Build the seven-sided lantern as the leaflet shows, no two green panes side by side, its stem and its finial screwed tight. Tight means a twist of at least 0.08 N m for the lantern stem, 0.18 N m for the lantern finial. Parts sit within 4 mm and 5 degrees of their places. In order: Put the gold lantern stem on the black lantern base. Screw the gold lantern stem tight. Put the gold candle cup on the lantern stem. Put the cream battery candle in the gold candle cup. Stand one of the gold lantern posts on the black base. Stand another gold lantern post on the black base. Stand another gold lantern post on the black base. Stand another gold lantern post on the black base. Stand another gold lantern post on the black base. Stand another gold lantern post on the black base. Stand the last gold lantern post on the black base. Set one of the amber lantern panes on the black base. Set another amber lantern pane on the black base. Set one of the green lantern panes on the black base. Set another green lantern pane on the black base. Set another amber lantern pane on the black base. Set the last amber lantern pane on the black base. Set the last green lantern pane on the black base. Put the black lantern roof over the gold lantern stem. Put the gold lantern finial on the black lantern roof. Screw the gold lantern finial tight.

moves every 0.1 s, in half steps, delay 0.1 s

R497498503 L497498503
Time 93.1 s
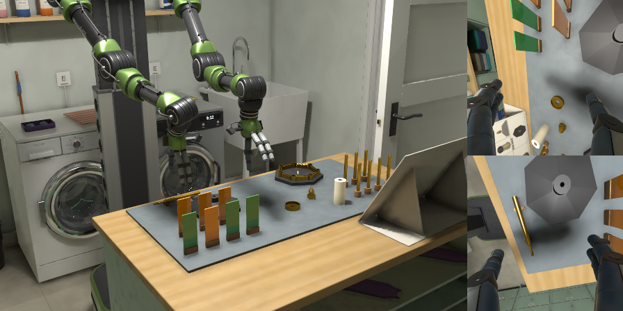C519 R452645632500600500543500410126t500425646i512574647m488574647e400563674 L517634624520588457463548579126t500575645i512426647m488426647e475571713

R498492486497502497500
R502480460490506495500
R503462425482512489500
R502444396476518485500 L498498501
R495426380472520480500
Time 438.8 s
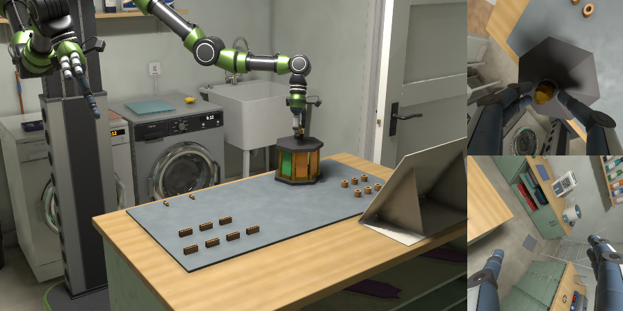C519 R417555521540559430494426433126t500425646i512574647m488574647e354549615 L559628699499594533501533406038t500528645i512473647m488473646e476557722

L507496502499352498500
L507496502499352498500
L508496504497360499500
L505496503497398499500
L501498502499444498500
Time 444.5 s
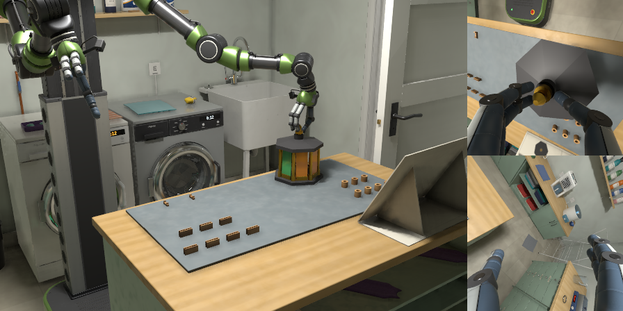C519 R417555522540559430494426433126t500425646i512574647m488574647e354549615 L560628702475595479572532561037t500527645i512473647m488472647e478555724

hold
hold
L496494501
L496492501
L496488501
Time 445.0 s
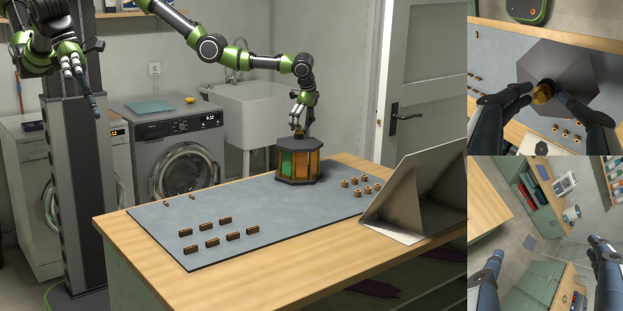C519 R417555521540559430494426433126t500425646i512574647m488574647e353549615 L561628702475595479572532561038t500527645i512473647m488472647e478555724

L496466501
L498444501
L498424501
L498416501
L496414501
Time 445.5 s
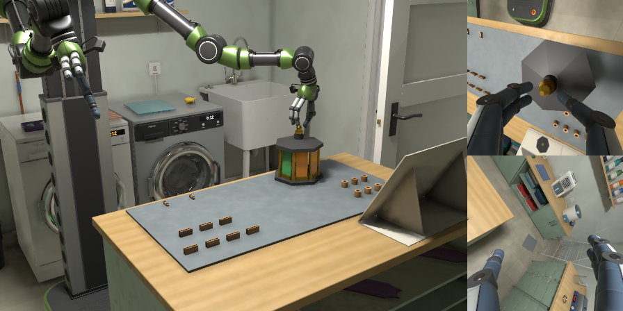C519 R417555521540559430494426433126t500425646i512574647m488574647e354549615 L561618702476595479572532561038t500528645i512473647m488473647e477556725

L496418499
L496442499
hold
L496486501
hold
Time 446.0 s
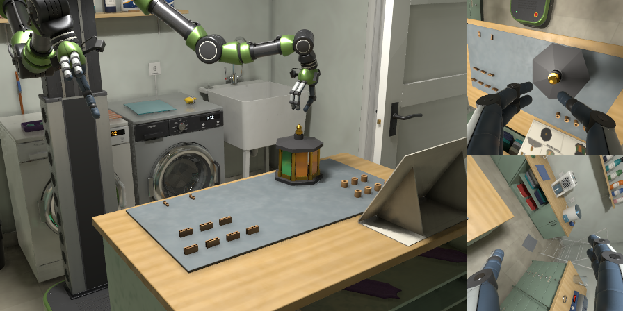C519 R417555521540559430494426433126t500425646i512574647m488574647e354549615 L561607702476595479572532561038t500528645i512473647m488473647e478556724

hold
hold
L496498501
hold
hold
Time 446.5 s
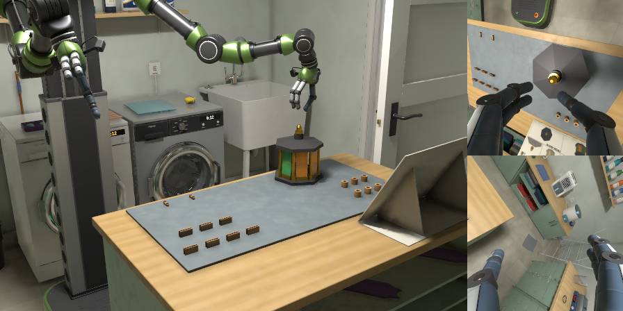C519 R417555521540559430494426433126t500425646i512574647m488574647e354549615 L561607702475595479572533561038t500528645i512473647m488473647e478555724

hold
hold
hold
hold
hold
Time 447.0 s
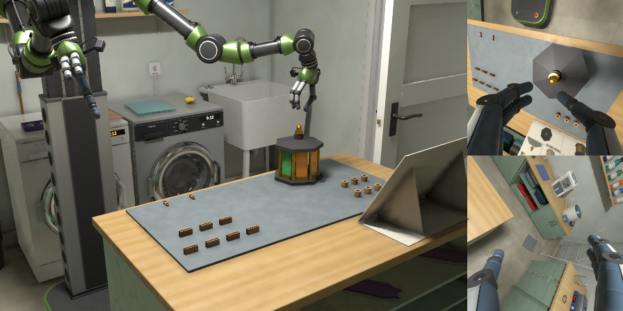C519 R417555521540559430494426433126t500425646i512574647m488574647e354549615 L561607702475595479572533561038t500528645i512473647m488473647e478555724

done
